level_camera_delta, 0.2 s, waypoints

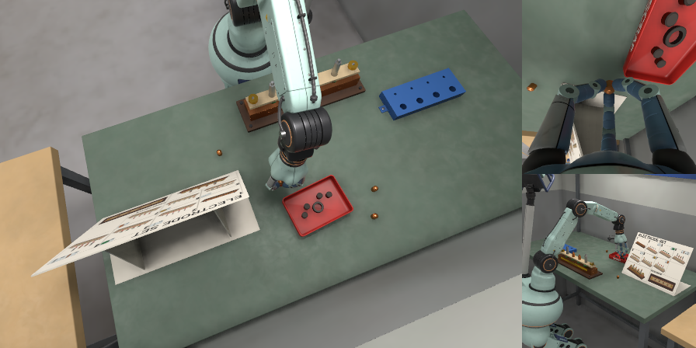R 37 671 193, -13 99 -10, 16 -8 -98, 11, tips 0 -13 146, 12 7 146, -11 7 146. Base. Camera 760, -2 95 30, 100 2 0

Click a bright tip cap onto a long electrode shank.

R514475552501469500489t500512494i486491491m515491491 B500500500
